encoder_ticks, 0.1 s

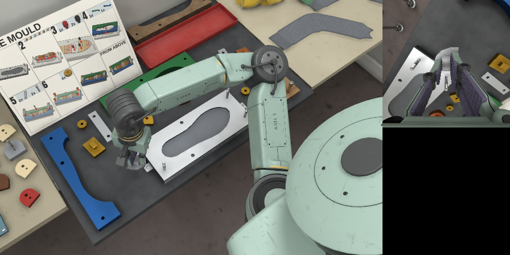R joints 41 110 -72 120 -64 94 -45, 575 156 108, 0 0 -100, 79 61 0, 15. Torso joints 580. Base. Camera 143 312 1038, 39 -31 -87, -60 -80 2
2518,3296,1227,3418,1317,3122,1539,15,580,0,0,2048

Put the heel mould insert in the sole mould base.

2565,3314,1244,3424,1341,3123,1799,7,581,0,0,2048
